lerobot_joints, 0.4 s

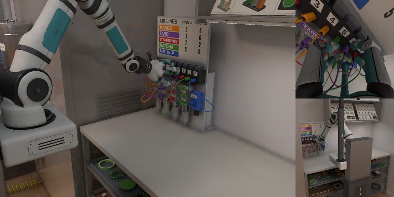R joints -20 30 112 -144 35 -104, 758 165 283, 93 -2 -36, -7 -99 -14, 57, tips 0 -37 146, 35 -11 147, 21 29 147, -21 29 147, -34 -11 147. Torso joints 764. Base. Camera -81 -814 594, 55 77 -32, 81 -58 0
{"j1.pos": -19.9, "j2.pos": 30.0, "j3.pos": 111.6, "j4.pos": -144.4, "j5.pos": 34.7, "j6.pos": -104.3, "grip.pos": 36, "thumb_x.pos": 0.0, "thumb_y.pos": -36.5, "thumb_z.pos": 146.3, "index_x.pos": 34.9, "index_y.pos": -11.4, "index_z.pos": 146.8, "middle_x.pos": 21.4, "middle_y.pos": 29.4, "middle_z.pos": 146.6, "ring_x.pos": -21.2, "ring_y.pos": 29.3, "ring_z.pos": 146.7, "little_x.pos": -33.6, "little_y.pos": -11.1, "little_z.pos": 146.5, "t1.pos": 763.7, "forward.pos": 0.0, "left.pos": 0.0, "turn_left.pos": 0.0}

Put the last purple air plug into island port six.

{"j1.pos": -21.0, "j2.pos": 26.5, "j3.pos": 116.0, "j4.pos": -143.3, "j5.pos": 35.8, "j6.pos": -104.6, "grip.pos": 37, "thumb_x.pos": 0.0, "thumb_y.pos": -37.9, "thumb_z.pos": 147.9, "index_x.pos": 35.1, "index_y.pos": -11.3, "index_z.pos": 146.7, "middle_x.pos": 21.5, "middle_y.pos": 29.4, "middle_z.pos": 146.5, "ring_x.pos": -21.4, "ring_y.pos": 29.6, "ring_z.pos": 146.5, "little_x.pos": -35.1, "little_y.pos": -11.2, "little_z.pos": 146.5, "t1.pos": 763.7, "forward.pos": -0.1, "left.pos": 0.0, "turn_left.pos": 0.0}
